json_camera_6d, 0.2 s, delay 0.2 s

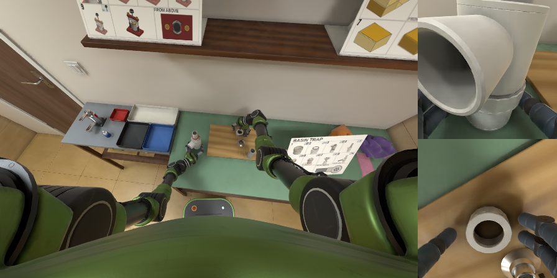R 226 -53 1074, 0 45 89, 88 43 -22, 71, tips 0 -45 145, 12 44 147, -12 43 147. L -90 40 1034, 24 -73 64, 97 22 -11, 53, tips 0 37 145, 12 -35 146, -12 -31 146. Base. Camera 1764, 0 -46 -89
{"right": {"position": [0.226, -0.053, 1.074], "rotation": [0.480, -0.782, 0.398, 0.877, 0.429, -0.216], "gripper": 0.071, "thumb": [0.000, -0.045, 0.145], "index": [0.012, 0.044, 0.147], "middle": [-0.012, 0.043, 0.147]}, "left": {"position": [-0.090, 0.040, 1.034], "rotation": [0.058, -0.650, -0.758, 0.970, 0.217, -0.112], "gripper": 0.053, "thumb": [0.000, 0.037, 0.145], "index": [0.012, -0.035, 0.146], "middle": [-0.012, -0.031, 0.146]}, "base": [0.000, 0.000, 0.000]}

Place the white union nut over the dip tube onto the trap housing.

{"right": {"position": [0.226, -0.053, 1.075], "rotation": [0.481, -0.782, 0.396, 0.877, 0.430, -0.215], "gripper": 0.060, "thumb": [0.000, -0.040, 0.145], "index": [0.012, 0.039, 0.147], "middle": [-0.012, 0.038, 0.147]}, "left": {"position": [-0.090, 0.040, 1.034], "rotation": [0.057, -0.650, -0.758, 0.970, 0.217, -0.112], "gripper": 0.038, "thumb": [0.000, 0.012, 0.140], "index": [0.012, -0.014, 0.141], "middle": [-0.012, -0.011, 0.141]}, "base": [0.000, 0.000, 0.000]}
